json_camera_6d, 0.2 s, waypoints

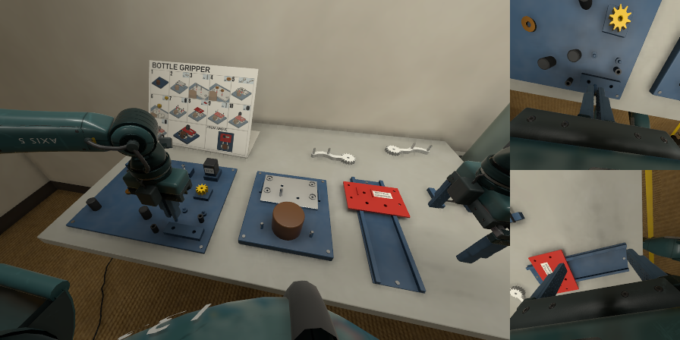R 380 110 388, 0 74 67, -21 65 -73, 110. L -188 95 457, 0 74 67, 98 13 -15, 6. Base. Head 12 42. Camera 1279, 0 -74 -67
{"right": {"position": [0.380, 0.110, 0.388], "rotation": [0.978, 0.139, -0.157, -0.210, 0.654, -0.727], "gripper": 0.110}, "left": {"position": [-0.188, 0.095, 0.457], "rotation": [0.195, -0.657, 0.728, 0.981, 0.129, -0.147], "gripper": 0.006}, "base": [0.000, 0.000, 0.000], "head": [0.209, 0.733]}

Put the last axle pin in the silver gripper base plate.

{"right": {"position": [0.380, 0.110, 0.389], "rotation": [0.978, 0.140, -0.156, -0.210, 0.653, -0.728], "gripper": 0.110}, "left": {"position": [-0.088, 0.060, 0.466], "rotation": [0.192, -0.663, 0.724, 0.981, 0.132, -0.139], "gripper": 0.000}, "base": [0.000, 0.000, 0.000], "head": [0.209, 0.733]}
